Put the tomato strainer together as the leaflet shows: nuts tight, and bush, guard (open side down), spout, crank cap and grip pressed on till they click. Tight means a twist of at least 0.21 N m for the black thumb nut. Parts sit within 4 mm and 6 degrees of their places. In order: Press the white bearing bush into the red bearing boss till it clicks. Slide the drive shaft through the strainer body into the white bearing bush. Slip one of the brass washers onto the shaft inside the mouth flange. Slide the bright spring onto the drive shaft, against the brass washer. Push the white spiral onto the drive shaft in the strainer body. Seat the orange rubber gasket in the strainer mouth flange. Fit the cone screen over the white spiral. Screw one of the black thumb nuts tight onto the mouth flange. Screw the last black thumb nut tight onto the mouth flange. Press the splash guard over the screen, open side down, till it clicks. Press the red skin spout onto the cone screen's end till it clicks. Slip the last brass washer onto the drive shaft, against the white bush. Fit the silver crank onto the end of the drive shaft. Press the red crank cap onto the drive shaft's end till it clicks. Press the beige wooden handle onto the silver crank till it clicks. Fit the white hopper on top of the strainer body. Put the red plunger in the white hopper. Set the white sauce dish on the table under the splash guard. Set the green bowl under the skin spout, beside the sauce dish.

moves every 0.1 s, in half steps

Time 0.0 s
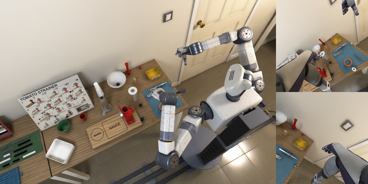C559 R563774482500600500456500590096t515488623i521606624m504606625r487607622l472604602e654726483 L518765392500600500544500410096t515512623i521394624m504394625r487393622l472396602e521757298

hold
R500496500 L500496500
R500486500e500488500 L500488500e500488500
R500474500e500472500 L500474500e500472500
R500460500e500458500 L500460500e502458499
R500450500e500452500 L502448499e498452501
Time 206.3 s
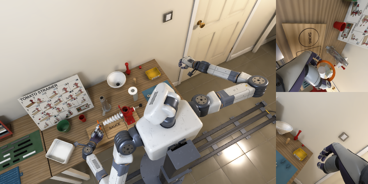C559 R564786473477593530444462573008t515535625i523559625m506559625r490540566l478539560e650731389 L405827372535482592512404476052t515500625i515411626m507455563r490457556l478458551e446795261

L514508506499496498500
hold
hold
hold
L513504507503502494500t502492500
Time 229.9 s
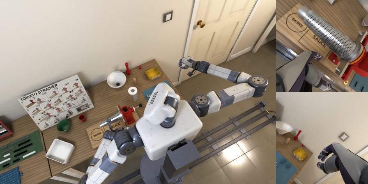C559 R564786473477593530444462573008t515535625i523559625m506559625r490540566l478539560e650731389 L454840371573553542564425484091t515506624i524401625m507400625r490460566l478461559e414780268

L609520536499502525500t500502500i500497500m500498500
L610520542500504527500
L609520550500506531500t500503499i500498500m500497500e612598564
L605518556502512539500i500498500e607584577
L587510559506520546500t500504499i500497499m500496500e587566581
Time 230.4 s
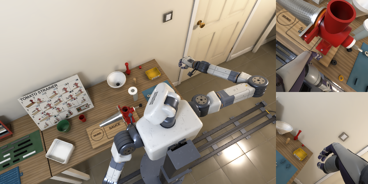C559 R564786473477593530444462574008t515535625i523559625m506559625r490540566l478539560e650731389 L480846382560570540580443480096t515510624i524396625m507397625r490460566l478461559e441806281

L562504563511530555500e558548582
L528498560512536559500e519530576
L498494553513540561500
L479500542512536554500
L474516532511530544500
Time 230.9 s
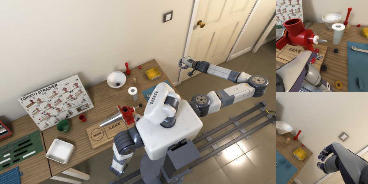C559 R564786473477593530444462574008t515535625i523559625m506559625r490540566l478539560e650731389 L486846395532588534587487452096t515513623i523399626m507394625r490460566l478461559e446813298

L481522519508520528500
L490516507503512514500
hold
L500500500500500500500
hold
hold
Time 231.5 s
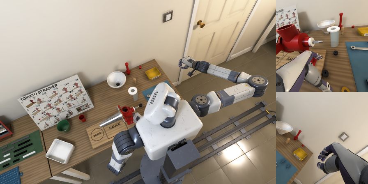C559 R564786473477593530444462573008t515535625i523559625m506559625r490540566l478539560e650731389 L483849398523591535583500444096t515513623i523399626m507394625r490460566l478461559e443812300

Li499495498m499506500
Li496495498m498530495
Li494496498m498553475
Li494496498m500551459
Lm503529457
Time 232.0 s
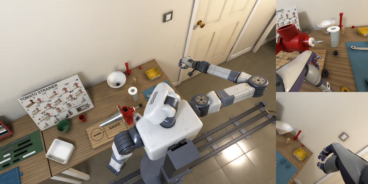C559 R564786473477593530444462573008t515535625i523559625m506559625r490540566l478539560e650731389 L483849398524591535583500444072t515513623i517398625m505452593r490460566l478461559e443812299

hold
Lm500501490
Lm500500497
L500502500500502500500t500495502i499506501
L497518499500508500500t500488502i499512501
L495536498500516500500t500488501
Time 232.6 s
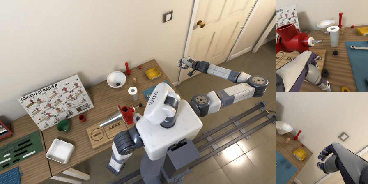C559 R564786473477593530444462573008t515535625i523559625m506559625r490540566l478539560e650731389 L483850398524591534582500442063t515508624i515405627m506456575r490460566l478461559e442812299

L496546500502522499500t500489500i500505498e462486500
L498544501502522499500i500506499
L499538503t500494499i500510500
L504528503t500490500i500513500
L505516504t500488500i500511500
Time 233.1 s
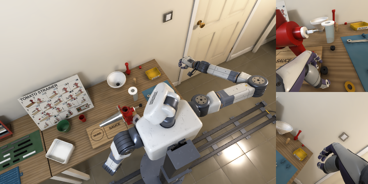C559 R564786473477593530444462573008t515535625i523559625m506559625r490540566l478539560e650731389 L483860398529591531573500432040t515493625i515419626m506456575r490460566l478461559e437810299

L504510503t500490500i500505500
Lt500501500
Lt501497499i501507499m500500499r500500499
Lt500497500i500505500m500500499r499500500
Lt500488500i500512500m500501500r500500501
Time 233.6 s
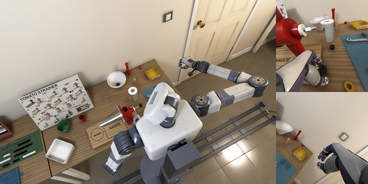C559 R564786473477593530444462573008t515535625i523559625m506559625r490540566l478539560e650731389 L483861398529591531574500432026t515484624i516429625m506456574r490460566l478461559e437810300

Lt500489500i500511500m500500501r500500501
Lt500488500i501512500
Lt500489500i500506500
Lt500495499i501506498m500500499r500500499
Lt501489496i502513494m500500497r500500497l501500498
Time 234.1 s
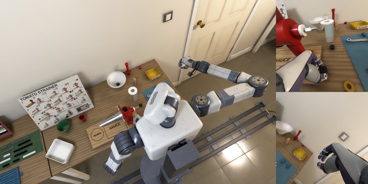C559 R564786473477593530444462573008t515535625i523559625m506559625r490540566l478539560e650731389 L483861398529591531574500432013t515474625i515437626m506456574r490460566l478461559e437810300

Lt501483494i503520492
L500500500500502500500i503517494m500500497r500500497l501499497
Lt502480494i503517494m500500497r500500497
Lm500500497r500500497l501500498
Li503518494m500500497r500500497l500500498
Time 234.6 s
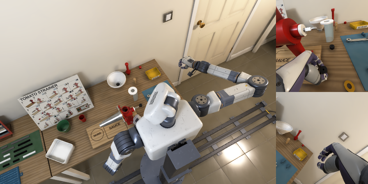C559 R564786473477593530444462573008t515535625i523559625m506559625r490540566l478539560e650731389 L483861398529591531573500432012t515474624i516439625m506456570r490460562l479460556e437810300

hold
Lt501482495m500500497r500499497l500500498
L503488492499498498500
L507468478i503519493m500500497r500499498l500499498
L507452456495490487500e491490469
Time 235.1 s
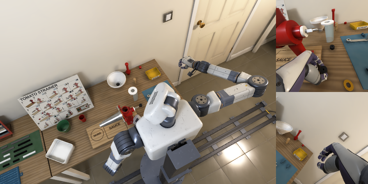C559 R564786473477593530444462573008t515535625i523559625m506559625r490540566l478539560e650731389 L484859396529590531574499432012t515474624i516438626m507456566r490459558l479460553e437810298

L503448436489478470500m500500497r500499498l500499498
L493454425482466457500
L482464426479460450500
L473472435476456449500m500499499r499498499l500499500
L463476441474452450500e475466448
